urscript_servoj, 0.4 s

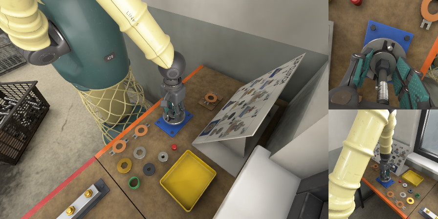R joints 144 -4 28 117 -25 -31 -45, 600 22 72, 0 0 -100, -100 -3 0, 50. Torso joints 608. Base. Camera 874 -261 588, -47 40 -79, 71 70 -7
servoj([2.5160, -0.0659, 0.4813, 2.0474, -0.4424, -0.5472, -0.7818])
rq_move(142)
set_torso([0.608])
set_base([0.000, 0.000, 0.0000])

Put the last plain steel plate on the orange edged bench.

servoj([2.5213, -0.0613, 0.4840, 2.0462, -0.4409, -0.5571, -0.7843])
rq_move(154)
set_base([0.000, 0.000, -0.0001])
